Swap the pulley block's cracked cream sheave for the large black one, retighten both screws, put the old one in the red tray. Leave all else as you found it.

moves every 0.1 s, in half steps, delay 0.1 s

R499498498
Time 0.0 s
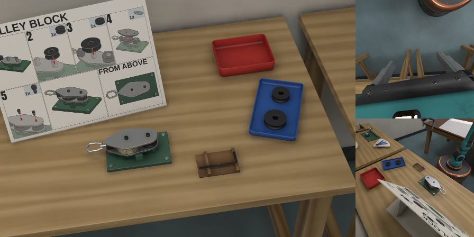C547 R586715354500600500403500474110

B500499503
B502495510
B503490520
B505484530
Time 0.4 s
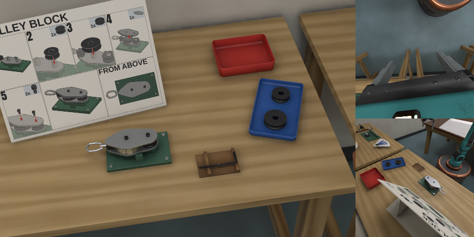C547 R585715358500600500404500472110

B507479540
B509474549
B510470557
B512467565
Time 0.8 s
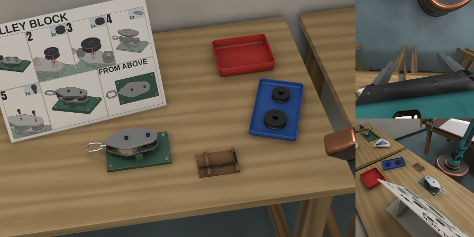C547 R575715372500600500409500459110

R499496496 B514464572
B515461577
B515459581
B516458584
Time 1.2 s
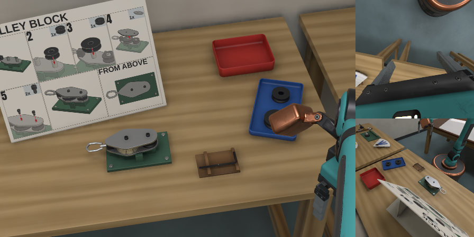C547 R556715392500600500420500440110

B517457585
B517456585
B516457585
B515459583
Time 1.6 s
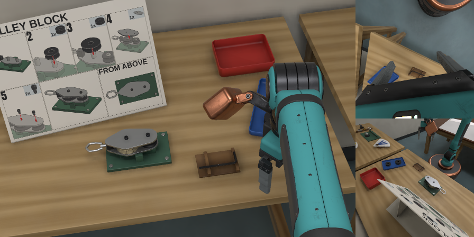C547 R529715410500600500437500423110

B515460579
B514462573
B513465567
B511470561
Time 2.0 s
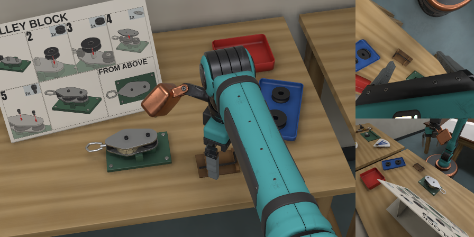C547 R503715419500600500454500411110

B509474553
B507478544
B506482534
B504487524
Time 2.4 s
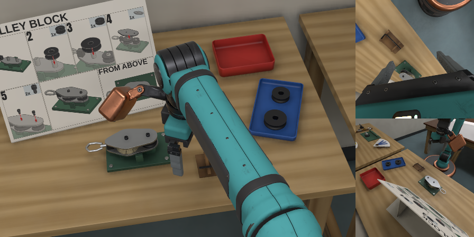C547 R486715422500600500466500406110

B502493513
hold
hold
hold
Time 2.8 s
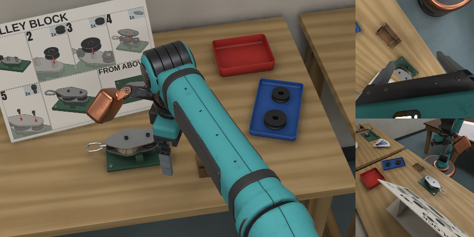C547 R483715422500600500469500405110

hold
hold
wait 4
R502494496
hold
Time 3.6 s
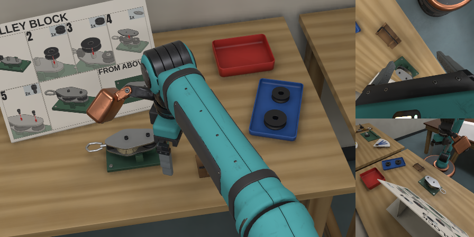C547 R483715422500600500469500405110

hold
R502496496
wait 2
R521526514500488500460
R543554532500476500460
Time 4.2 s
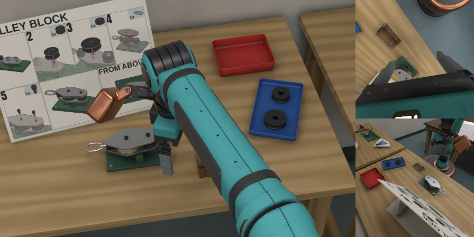C547 R484715422500600500469500405106

R561580549500466500460
R569590556500462500460
R571592556500460500460
R571592556500460500477
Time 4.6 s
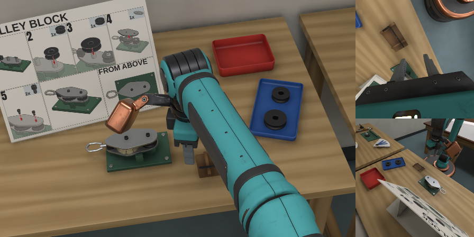C547 R493728431500600499488499401026

R571592556502460499500
R567588554502462499500
R551564539502472499500
hold
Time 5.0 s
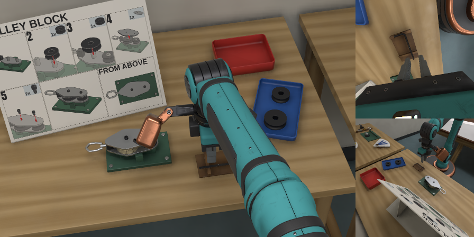C547 R503742439500600500509500400022

hold
R504500499
hold
hold
hold
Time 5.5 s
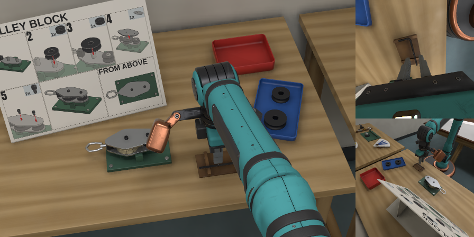C547 R505744440500600500511500401022

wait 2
R502514499501500502500
R503530500
R501544502
R501548502
R500544500
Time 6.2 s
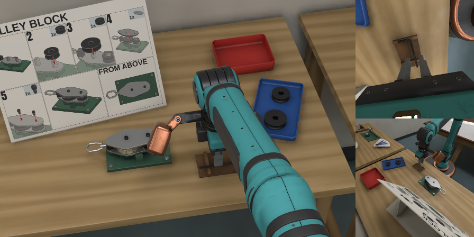C547 R505748441500600500511500401022

R502536499
R502526499
R502518496
hold
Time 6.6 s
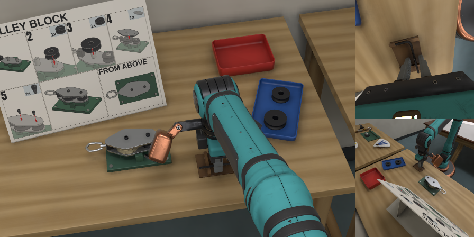C547 R505754441500600500511500401022

hold
hold
R502498499500500500478
hold
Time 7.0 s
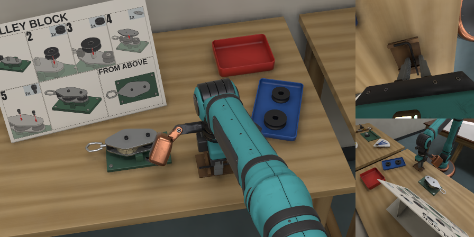C547 R505755441500600500511500401022

hold
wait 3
R500486497
R500474497
R500460497
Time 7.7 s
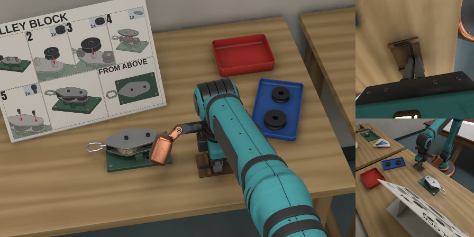C547 R505755441500600500511500401004

R499450498500496497500
R491446502502472476500
R483442508502444450500
R474444512502420430500
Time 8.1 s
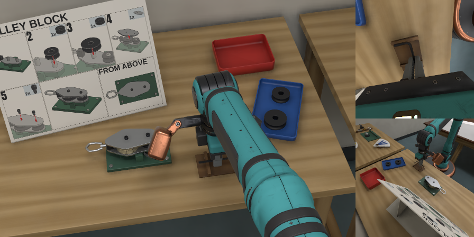C547 R505748441505600501518500402004

R469444516501410420500
R466444519499406417500
R465446520497406414500
R462450519495406412500
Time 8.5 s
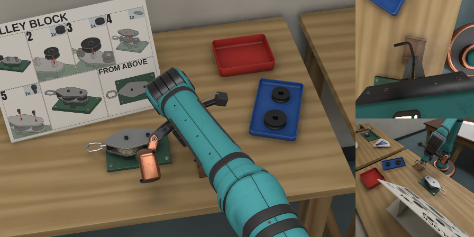C547 R500740443542590512558484421004

R459454522494406411500
R456458522493406409500
R453462524493408407500
R450468524494410404500
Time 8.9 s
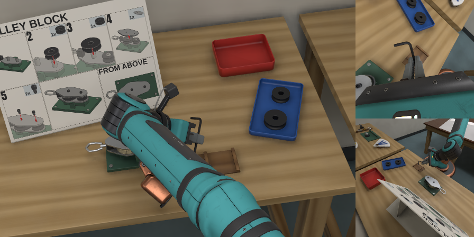C547 R494733447567564538574448457004

R446472525495412402500
R442478523497416401500
R439484522498418400500
R435490520503420399500
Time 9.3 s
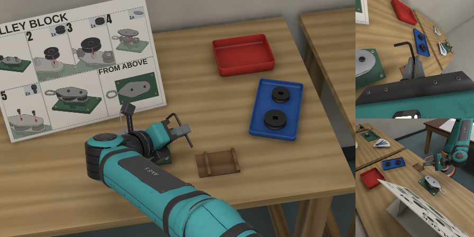C547 R486729452566530568549413491004

R435498518505424402500
R452506510505444428500
R472512504
R490510500502486483500
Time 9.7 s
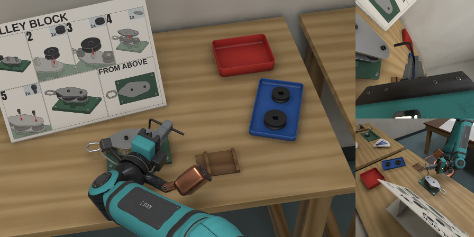C547 R476729455544502590504400501004

hold
hold
hold
hold
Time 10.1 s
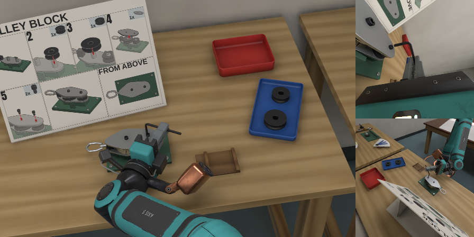C547 R476731455541500591500400500004

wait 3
R502500496500502500500
R504504495500504500500
R504506495
R502506496
R502506499500496500500
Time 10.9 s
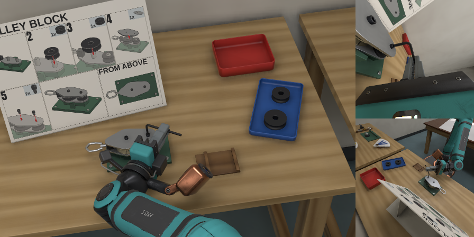C547 R476732454543500590500400500004

R501506502500492500500
R502504503500486500500
R504502505500484500500
R504498505500480500500
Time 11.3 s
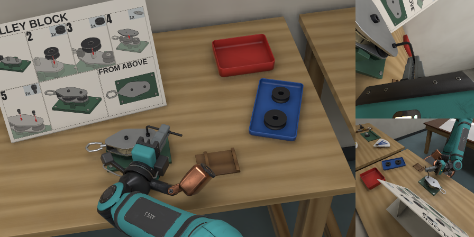C547 R476733455537500593500400500004

R502496506500478500500
R502496509500472500500
R501496512500464500500
R501498514502460499500
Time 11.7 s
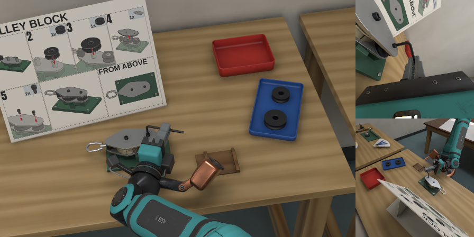C547 R476733457524500597501400500004

R499496516502456499500
R499498516502456499500
R498498514500456500500
R499498511500462500500
